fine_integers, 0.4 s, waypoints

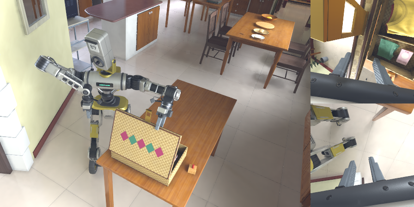R 255 -88 200, 0 0 -100, 100 0 0, 32. L 518 379 366, 43 -23 -87, -77 42 -49, 52. Base. Camera 1526 287 1287, -80 4 -60, 0 100 8
25530,-8754,19990,22255,22170,23,3152,51806,37902,36624,-14401,24184,-6274,5218,0,0,0

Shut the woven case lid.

25527,-8741,19988,22249,22166,19,3152,48337,39746,35042,-14095,23823,-6966,5212,-2,0,-2
